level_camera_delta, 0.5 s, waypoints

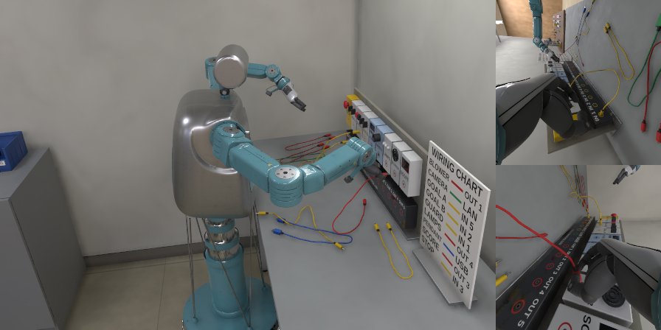R 393 741 1355, 67 74 6, -9 0 100, 3, tips 18 33 107, 19 56 108, 7 45 62. L 200 692 1955, 67 74 6, -9 0 100, 12, tips 18 -28 106, 18 -66 107, 6 -44 74. Base. Camera 921, -4 44 90, 100 9 0

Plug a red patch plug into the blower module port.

R516499502499500510497t500508496i502492495m500500500 L500500500t500500500i500500500m500499499
